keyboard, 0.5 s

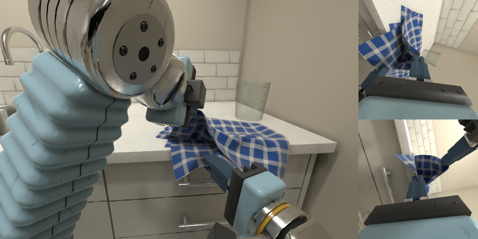R 66 172 269, -41 -8 91, 3 -100 -8, 2. L 21 72 311, 32 44 84, 16 -90 41, 2. Camera 1088, 0 29 96, 100 0 0

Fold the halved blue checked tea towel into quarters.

R> x2 L> a17 f39 s30 k2 e4 j1 x2
